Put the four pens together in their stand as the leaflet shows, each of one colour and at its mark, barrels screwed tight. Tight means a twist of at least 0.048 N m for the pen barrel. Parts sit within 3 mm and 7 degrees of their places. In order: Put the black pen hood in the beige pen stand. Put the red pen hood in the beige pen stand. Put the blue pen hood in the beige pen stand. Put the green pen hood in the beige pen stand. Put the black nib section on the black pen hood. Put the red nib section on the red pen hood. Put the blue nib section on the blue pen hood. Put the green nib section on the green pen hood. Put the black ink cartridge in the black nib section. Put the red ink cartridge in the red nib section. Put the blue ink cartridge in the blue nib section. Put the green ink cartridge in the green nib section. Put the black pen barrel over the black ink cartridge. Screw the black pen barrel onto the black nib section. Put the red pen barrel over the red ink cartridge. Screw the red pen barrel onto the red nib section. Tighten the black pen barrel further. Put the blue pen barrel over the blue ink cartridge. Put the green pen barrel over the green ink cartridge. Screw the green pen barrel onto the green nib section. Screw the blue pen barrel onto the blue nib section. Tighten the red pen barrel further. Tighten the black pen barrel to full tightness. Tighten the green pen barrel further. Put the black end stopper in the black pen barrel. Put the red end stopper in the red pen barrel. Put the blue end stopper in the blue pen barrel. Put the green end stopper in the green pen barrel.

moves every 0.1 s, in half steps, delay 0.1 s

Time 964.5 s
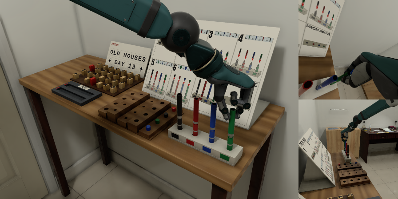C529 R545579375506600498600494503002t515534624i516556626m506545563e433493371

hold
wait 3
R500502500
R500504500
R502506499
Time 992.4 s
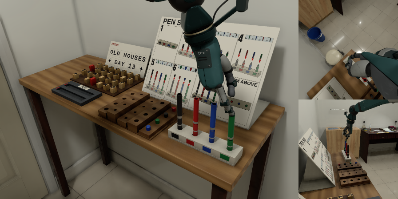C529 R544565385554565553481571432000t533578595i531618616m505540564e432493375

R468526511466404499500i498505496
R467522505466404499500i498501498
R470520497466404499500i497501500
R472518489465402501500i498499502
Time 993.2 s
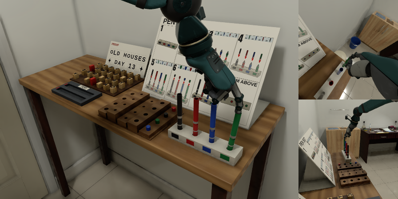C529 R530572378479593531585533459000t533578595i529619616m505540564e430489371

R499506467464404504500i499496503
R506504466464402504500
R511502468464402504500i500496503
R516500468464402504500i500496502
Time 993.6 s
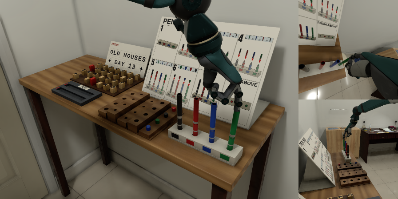C529 R531571370471595494595530508000t533578595i528617618m505540564e432492370

R519498471466404503500i501496502
R524500473465404506500i501494503
R530498479465402506500
R531500482464400504500i500494503
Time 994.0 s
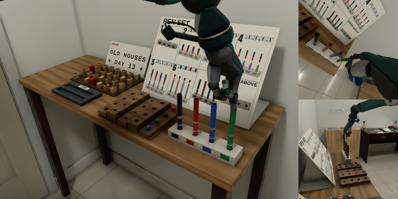C529 R536569365489589455572538558000t533578595i529613620m505540564e435498370

R531500487466400503500i500494502
R531502491466402503500
R534502497466402503500i501498501
R531502500466400503500
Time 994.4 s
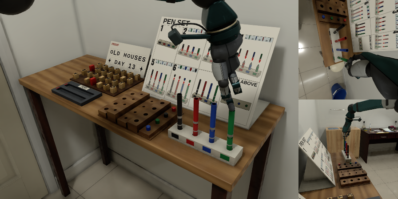C529 R544566365526576440521556580000t533578595i527604623m505540564e439504371

R528502507465400501500i502505499
R525502510467402501500i503507497
R519502517467402501500i503509497
R513504523467404501500i503509497
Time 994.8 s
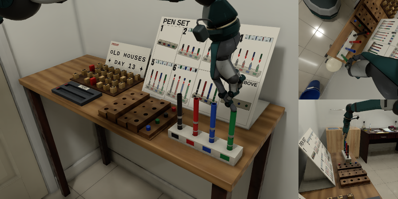C529 R551564370568562460465575556000t533578595i528602624m505540564e440507374

R502508523471414501500i503509496
R495512518479432502500i503510496
R488514508486456503500
R483516502492476502500i501509497
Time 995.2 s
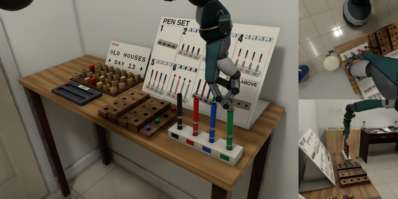C529 R551564375580558485446581522000t533578595i529604623m505540564e438503375

R481518498496490502500i501510496
R483520497499496503500
R489518496
hold
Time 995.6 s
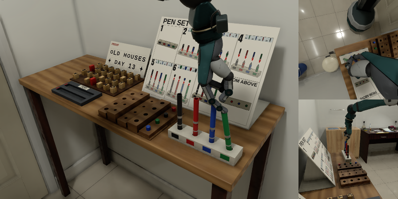C529 R547565375580559490443580516000t533578595i528602623m505540564e435498375

Ri502513495
Ri502515495
R503514496502504499500i502516494
R500516487508526498500i502517494
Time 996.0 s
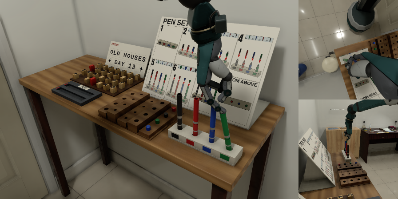C529 R547565375580559489443580517000t533578595i528603623m505540564e435497375

R495518476515548499500i503517493
R490520469519562498500i503518493
R487522469519566498500i504519492
R484522468520564499500i504520491
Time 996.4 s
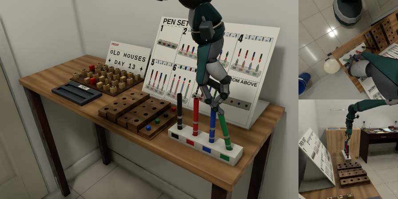C529 R545565370573561469454578543000t533578595i527605623m505540564e435497374

R487524469520564499500
R487524469520564499500i506519490
R484526468520564499500i507520490
R482526469520564499500i507520490
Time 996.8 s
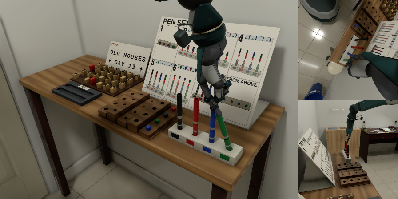C529 R541566365554567448480570569000t533578595i526608622m505540564e435496372

R481528469520564499500i508518491
R479530470519564502500i508516491
R477532471519562502500
R476532474518562500500i509514492
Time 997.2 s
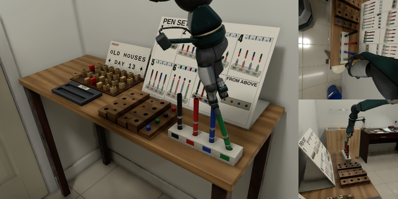C529 R536567361528575440516558580000t533578595i526613620m505540564e434495371

R475532476518562500500i509512493
R476532478519562502500i510511493
R475532481520562504500i510510494
R476532483520562504500i510509494
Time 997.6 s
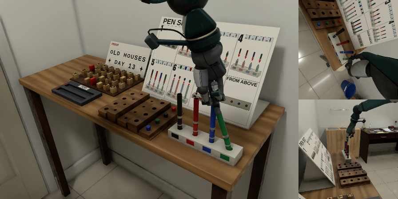C529 R530569361503583445552546572000t533578595i528616618m505540564e431491370

R475532485520564504500i509506496
R475532490520562504500i509507495
R474532493521562506500i507502498
R476530496521562506500i505501499
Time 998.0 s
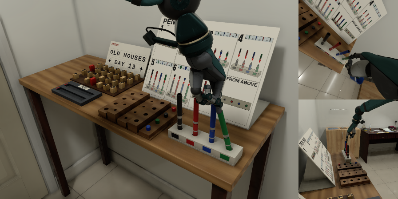C529 R525571364483591463581534548000t533578595i532620617m505540564e429488369

R479528502521562506500i504499501
R480528505521562507500i502496502
R483528511521562507500i502497502
R488526512522562509500i502499500
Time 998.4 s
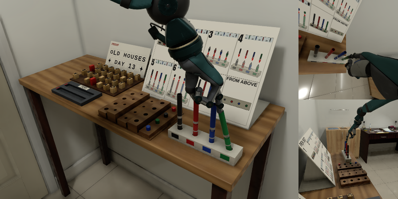C529 R521573369474596489595528513000t533578595i535620617m505540564e426484369

R490524516522562509500
R494522519522562509500i498496502
R498518523524562508500i495493504
R502516526525562510500i494491505
